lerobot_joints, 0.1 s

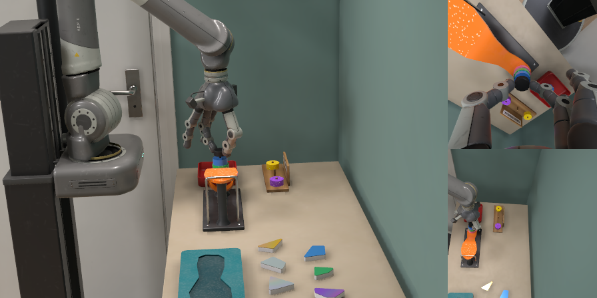R joints 14 -9 12 136 -14 61 -152, 377 -6 145, 0 0 -100, -66 75 0, 28, tips 0 -27 175, 30 94 176, 0 24 178, -30 95 176. Torso joints 656. Camera 374 -1842 755, 1 95 -32, 100 -2 -4
{"j1.pos": 14.4, "j2.pos": -8.7, "j3.pos": 12.4, "j4.pos": 136.2, "j5.pos": -14.2, "j6.pos": 61.2, "j7.pos": -151.6, "grip.pos": 18, "thumb_x.pos": 0.0, "thumb_y.pos": -27.1, "thumb_z.pos": 175.3, "index_x.pos": 30.3, "index_y.pos": 94.2, "index_z.pos": 175.9, "middle_x.pos": 0.0, "middle_y.pos": 24.0, "middle_z.pos": 177.7, "ring_x.pos": -30.3, "ring_y.pos": 94.6, "ring_z.pos": 176.2, "t1.pos": 656.3}

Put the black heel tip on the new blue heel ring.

{"j1.pos": 14.4, "j2.pos": -8.6, "j3.pos": 12.4, "j4.pos": 136.2, "j5.pos": -14.2, "j6.pos": 61.1, "j7.pos": -151.5, "grip.pos": 9, "thumb_x.pos": 0.0, "thumb_y.pos": -21.6, "thumb_z.pos": 173.7, "index_x.pos": 30.3, "index_y.pos": 94.3, "index_z.pos": 175.8, "middle_x.pos": 0.0, "middle_y.pos": 15.2, "middle_z.pos": 174.9, "ring_x.pos": -30.3, "ring_y.pos": 94.9, "ring_z.pos": 176.5, "t1.pos": 656.3}
